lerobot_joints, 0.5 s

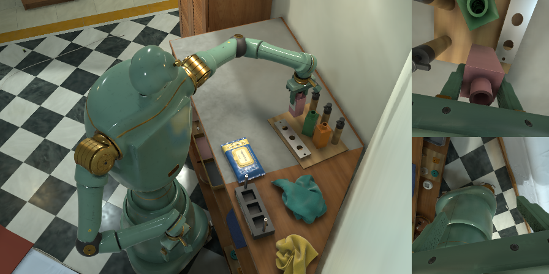R joints 19 36 -53 117 70 -115 96, 300 -170 764, 0 0 -100, 0 -100 0, 110. L joints -20 70 33 94 112 -118 7, 324 604 955, 1 0 -100, -43 -90 -1, 46. Torso joints 353. Base. Camera 873 -654 2423, -39 46 -79, 77 63 -2
{"right_j1.pos": 18.9, "right_j2.pos": 36.2, "right_j3.pos": -53.3, "right_j4.pos": 117.2, "right_j5.pos": 69.6, "right_j6.pos": -115.1, "right_j7.pos": 96.1, "right_grip.pos": 100, "left_j1.pos": -20.0, "left_j2.pos": 70.1, "left_j3.pos": 32.9, "left_j4.pos": 94.1, "left_j5.pos": 112.1, "left_j6.pos": -118.1, "left_j7.pos": 7.4, "left_grip.pos": 42, "t1.pos": 353.4, "forward.pos": 0.0, "left.pos": 0.0, "turn_left.pos": 0.0}

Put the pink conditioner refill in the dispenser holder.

{"right_j1.pos": 18.8, "right_j2.pos": 36.2, "right_j3.pos": -53.3, "right_j4.pos": 117.2, "right_j5.pos": 69.6, "right_j6.pos": -115.0, "right_j7.pos": 96.0, "right_grip.pos": 100, "left_j1.pos": -22.5, "left_j2.pos": 73.5, "left_j3.pos": 36.4, "left_j4.pos": 97.1, "left_j5.pos": 118.0, "left_j6.pos": -121.5, "left_j7.pos": 13.2, "left_grip.pos": 32, "t1.pos": 353.4, "forward.pos": 0.0, "left.pos": -0.1, "turn_left.pos": 0.0}
